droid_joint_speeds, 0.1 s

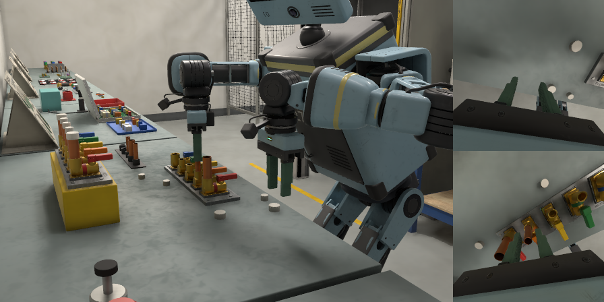R joints 120 9 -86 89 -89 94 -80, 482 26 100, 0 1 -100, -33 -94 -1, 29. L joints 110 69 -76 126 -88 97 57, 406 316 90, 0 0 -100, 2 -100 0, 44. Torso joints 390. Base. Camera 877 1118 408, -39 -89 -25, -91 40 -1

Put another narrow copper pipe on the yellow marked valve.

[0.13, 0.09, 0.11, 0.03, 0.13, 0.13, -0.05, 0.74, 0.00, 0.00, 0.00, 0.00, 0.00, 0.00, 0.00, 0.60, 0.000, 0.000, 0.000, 0.00]
